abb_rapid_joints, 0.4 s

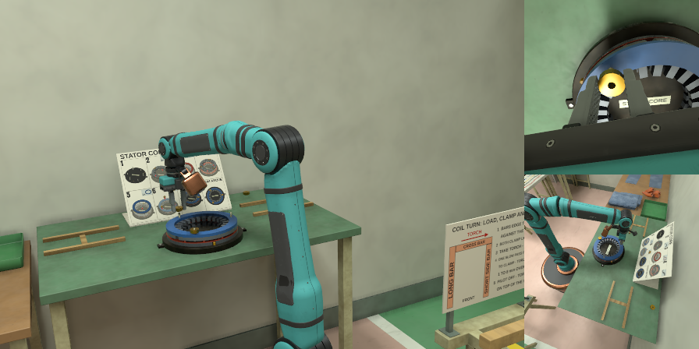R joints -7 3 98 0 79 -170, 678 81 100, 0 0 -100, -4 -100 0, 29. Base. Camera -961 764 641, 82 -52 -24, -55 -84 -5
MoveAbsJ [-7.5,2.6,97.9,0.0,79.4,-170.0], vmax, fine, tool0;
g_MoveTo 29.0;
Set_base [0.0,0.0,0.0];

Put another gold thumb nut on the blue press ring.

MoveAbsJ [-7.5,2.6,99.3,0.2,77.7,-170.5], vmax, fine, tool0;
g_MoveTo 0.0;
Set_base [-0.2,-0.1,0.0];
